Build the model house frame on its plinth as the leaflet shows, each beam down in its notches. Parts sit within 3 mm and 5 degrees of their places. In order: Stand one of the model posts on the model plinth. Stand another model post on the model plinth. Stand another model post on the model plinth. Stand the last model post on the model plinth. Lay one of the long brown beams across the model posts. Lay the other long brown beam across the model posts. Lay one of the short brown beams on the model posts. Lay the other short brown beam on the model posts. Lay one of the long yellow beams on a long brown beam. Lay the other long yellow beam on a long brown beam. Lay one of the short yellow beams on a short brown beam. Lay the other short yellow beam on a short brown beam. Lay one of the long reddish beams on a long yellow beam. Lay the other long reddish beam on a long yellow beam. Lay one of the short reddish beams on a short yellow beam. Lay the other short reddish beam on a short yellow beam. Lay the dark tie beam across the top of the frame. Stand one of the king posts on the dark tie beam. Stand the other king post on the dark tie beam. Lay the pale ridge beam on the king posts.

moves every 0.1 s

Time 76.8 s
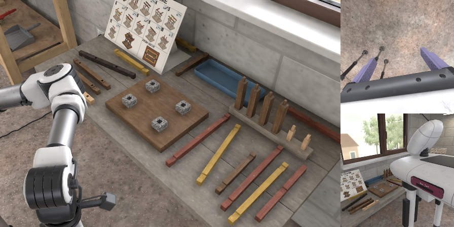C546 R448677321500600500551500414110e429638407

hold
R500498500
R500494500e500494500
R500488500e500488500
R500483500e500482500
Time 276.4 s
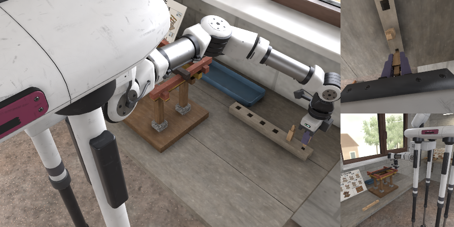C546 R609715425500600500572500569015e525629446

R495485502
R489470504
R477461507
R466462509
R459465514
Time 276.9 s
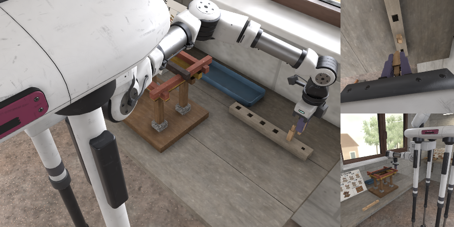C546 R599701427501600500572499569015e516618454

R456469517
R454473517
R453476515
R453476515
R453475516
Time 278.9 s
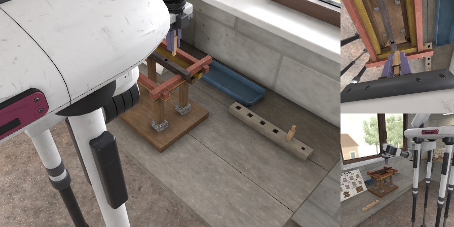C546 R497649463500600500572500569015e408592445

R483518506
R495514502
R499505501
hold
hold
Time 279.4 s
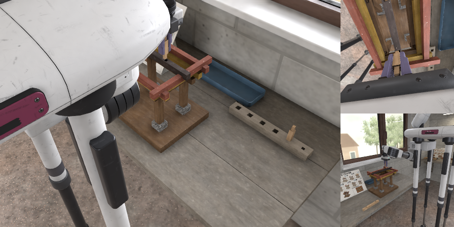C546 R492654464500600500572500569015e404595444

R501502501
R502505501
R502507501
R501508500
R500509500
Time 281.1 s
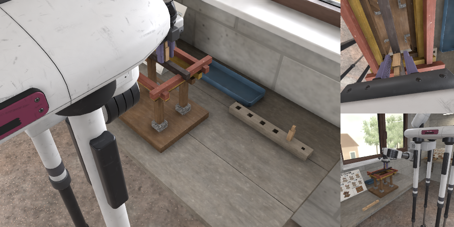C546 R493661465500600500572500569032e405599445

R500491500
R500477500
R505470495
R514472486
R524485477
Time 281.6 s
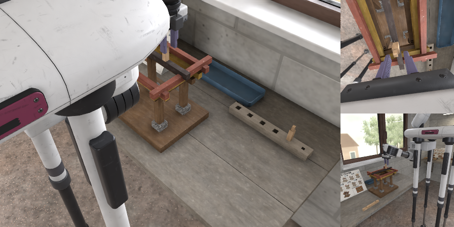C546 R497649461500600500572500569032e407593445

R530503470
R535517468
R539523469
R543524473
R545524478
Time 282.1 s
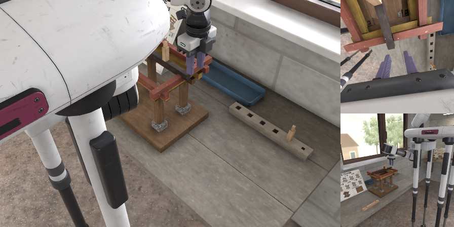C546 R518659445499600500572500569032e426590457

R546524482
R548524485
R549524489
R549524494
R549524496
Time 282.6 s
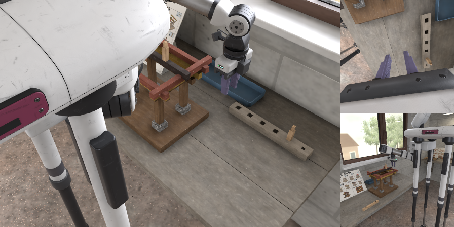C546 R544672438499600500572501569032e458594467

R548524496
R548524496
R548524497
R548524497
R548524497
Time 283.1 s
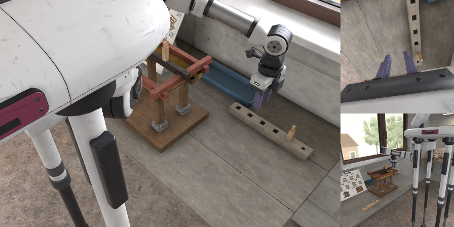C546 R570685436499600500572501569032e485604467

R548524497
R549524499
R548526499
R545529499
R535529499
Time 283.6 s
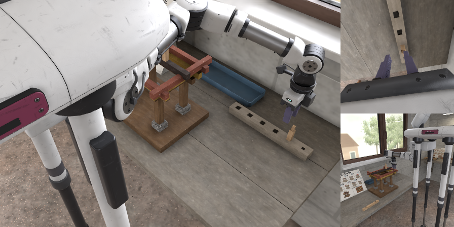C546 R595700434499600500572501569032e510616458

R522527500
R511520501
hold
hold
R500500501
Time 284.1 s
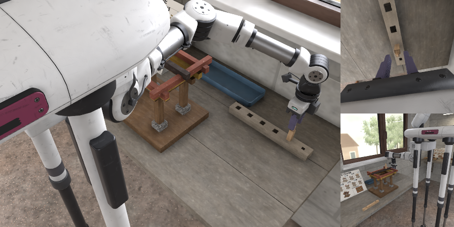C546 R599706434500600500572500569032e515621455

R500500501
hold
R500501500
R500510500
R500521500
R500530499
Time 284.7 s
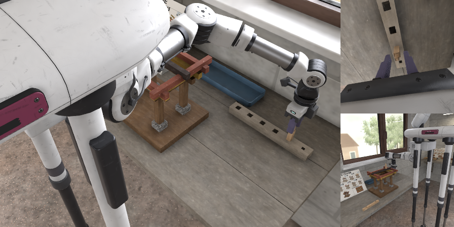C546 R599712434500600500572500569032e516624455

R500533499
R500527500
R500519501
R500510500
hold
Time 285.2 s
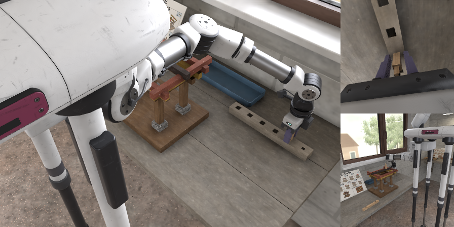C546 R599723434500600500572500569032e517631453

hold
R500500501500500500468
hold
R500500500
hold
hold
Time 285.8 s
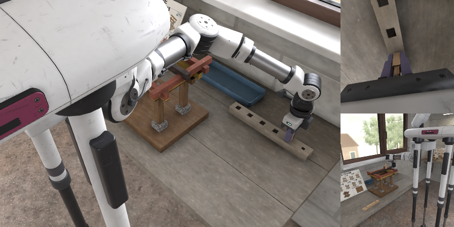C546 R599723434500600500572500569016e517631453

hold
R500499500
R500492500
R501485499
R501481499
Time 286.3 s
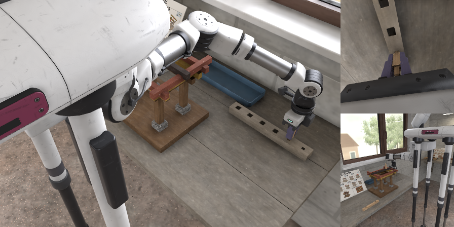C546 R599719434500600500572500569015e517629453

R500482499
R500488500
hold
hold
hold
hold
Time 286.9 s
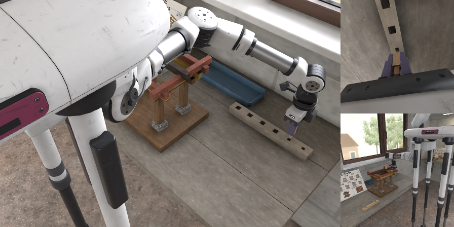C546 R599715434500600500572500569015e517626454

R489493508
R477486518
R469480525
R464477527
R462476529
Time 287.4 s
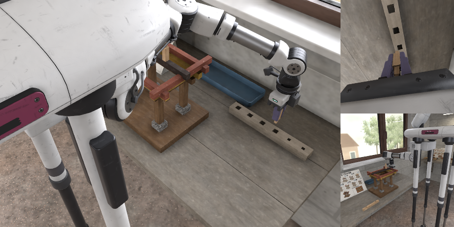C546 R585706445500600500572499569015e503620462

R462476529
R462476530
R462477530
R462476529
R461476528
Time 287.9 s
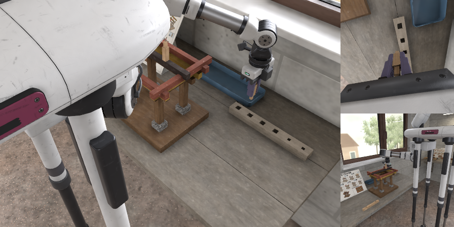C546 R564693461500600500572500569015e480610469

R461475528
R462476528
R462476528
R462476528
R461476528
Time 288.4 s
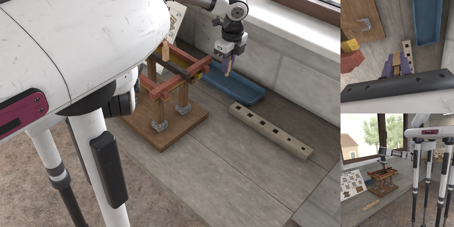C546 R543679476500600500572500569015e457601468

R460476528
R458475525
R457474522
R457474518
R456475515
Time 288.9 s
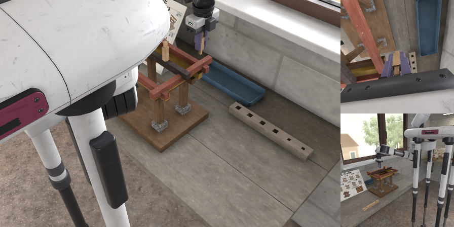C546 R520665488500600500572500569015e437594462

R455475511
R453475507e462493480
R452476502e459506480
R452477497e460507478
R451479494
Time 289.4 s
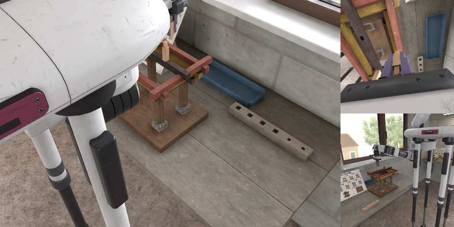C546 R494652490500600500572499569015e415593451

R451481492
R450489490
R453499490
R468512494
R485520497
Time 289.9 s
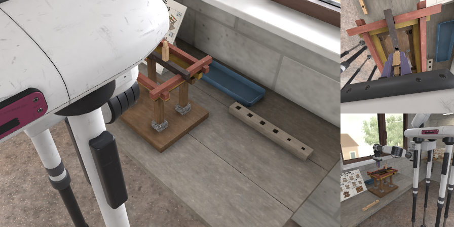C546 R472651486500600500572500569015e398594436

R496515500
hold
hold
hold
R501502500
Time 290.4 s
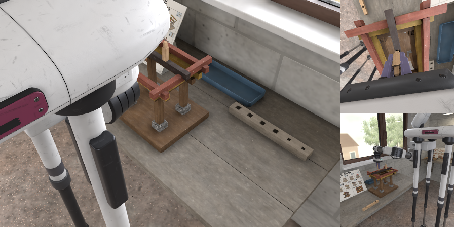C546 R472654486500600500572500569015e397595435

R502505500
R502507500
R501507500
R500508500
R501511500
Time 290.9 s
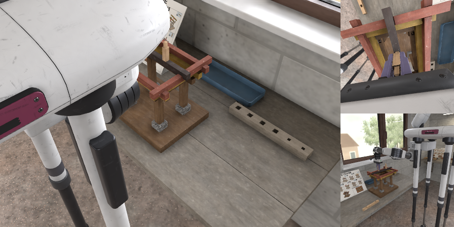C546 R472658486500600500572500569015e397597436

R501510500
R500508500
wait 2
R500501500
hold
R500501500500499500517
hold
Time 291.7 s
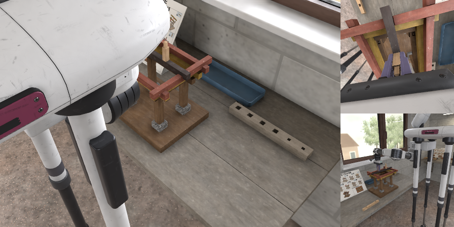C546 R473661486500600500572500570015e397598437

R500501500500500500500
hold
hold
hold
R500497500
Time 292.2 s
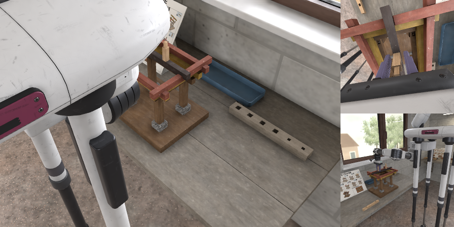C546 R473661486500600500572500570032e397598437

R500486499
R499473499
R500461500
R500455500
R501458500
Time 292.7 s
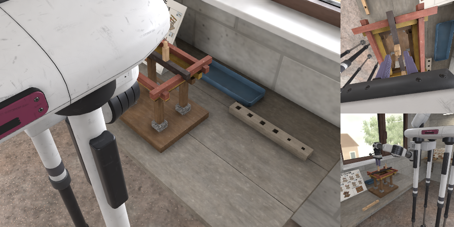C546 R473643486500600500572500570032e398591435

R500465500
R500480501
hold
R500500500
hold
R500500500
hold
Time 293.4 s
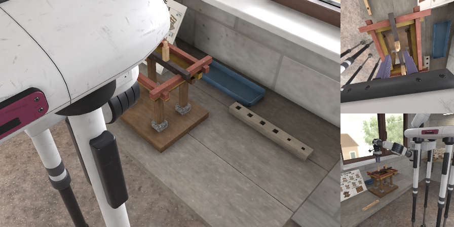C546 R473635486500600500572500570032e399587434

hold
R500501501
hold
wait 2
B495500500
B483499500
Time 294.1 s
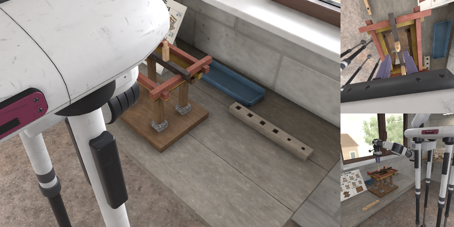C546 R472636485500600500572500570032e399587434

B467498500
B455497500
B452496499
B457497499
B469498500
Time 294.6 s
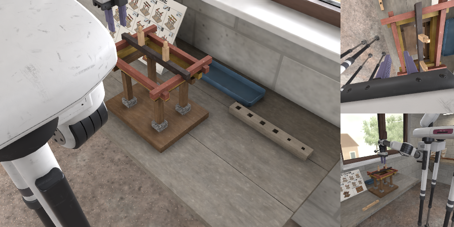C546 R456635468500600500572500569032e384587418

B486499500
hold
hold
hold
hold
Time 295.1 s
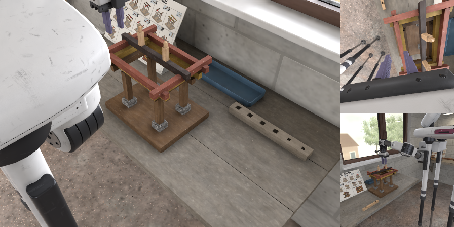C546 R456636467500600500572500569032e382587415

hold
hold
hold
hold
R495509510
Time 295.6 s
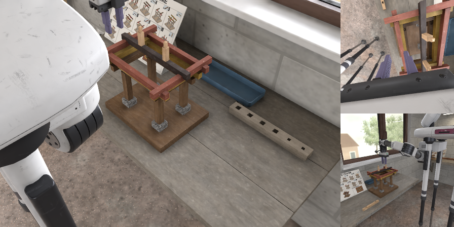C546 R455636467500600500572500569032e382587415

R489520522
R483530530
R479535534
R476536533500501500500
R474536530
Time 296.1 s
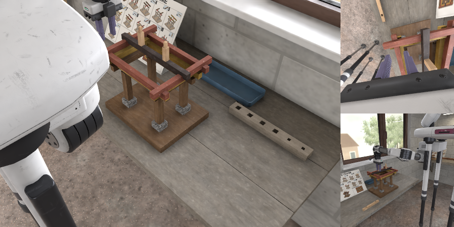C546 R446651482500600499572500569032e381597419

R472537527
R470538524
R468539521501501500500
R465539518
R463538515
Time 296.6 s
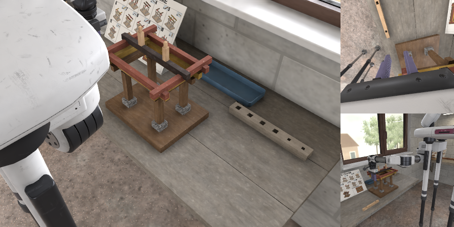C546 R427674496501600500573500568032e379609420

R463538513
R465539512
R467541511501501501500
R469543511
R472545510500501500500
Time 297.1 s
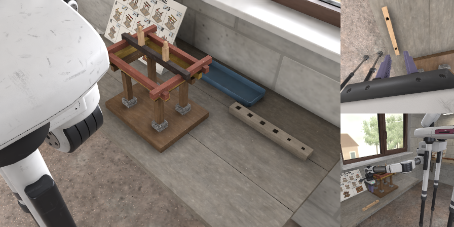C546 R409696502500600500574500567032e377621419

R477546508
R483546506
R490539504
R497530502
R499517500
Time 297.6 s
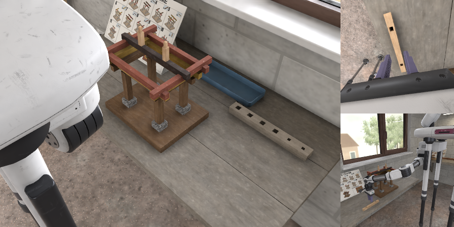C546 R403717504500600500574500567032e380633420

hold
hold
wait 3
R501499500
hold
hold
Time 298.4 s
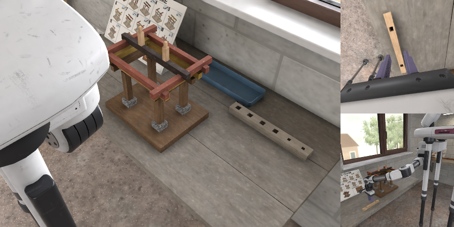C546 R403717504500600500574500567032e380634420

hold
R500516500
R500531500
R501535499
R501527500
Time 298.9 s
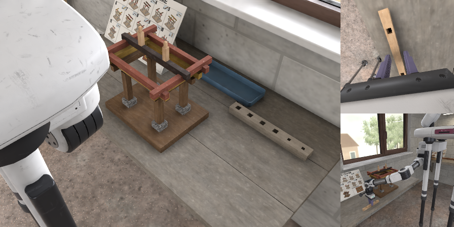C546 R403729504500600500574500567032e382639421

R501515499
hold
hold
R499500500500500500468
hold
hold
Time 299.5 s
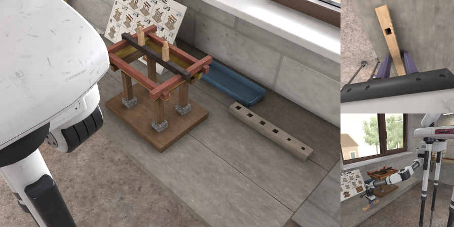C546 R403731504500600500574500567028e383641422

hold
hold
hold
R500498500
R500491500
R500484500
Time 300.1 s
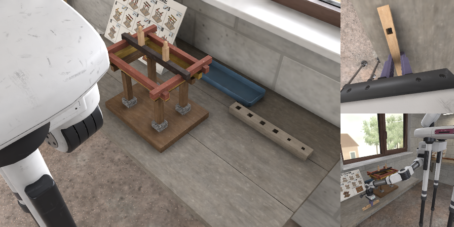C546 R403730504500600500574500567017e382640421

R500480500
R500481501
R500488501
R501496500
hold
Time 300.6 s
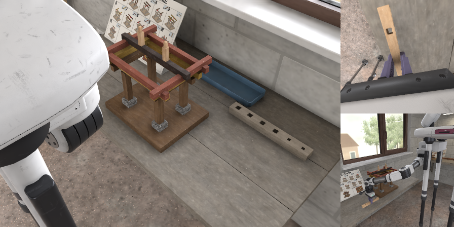C546 R404723504500600500574500567017e381636421

hold
R500485501
R500469502
R500456502
R500451500e494477497
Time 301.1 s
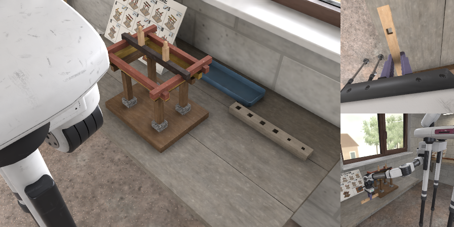C546 R404708505500600500574500567017e379630420

R500448500e494477495
R502448500500499500500
R505448500
R508448498
R513449496
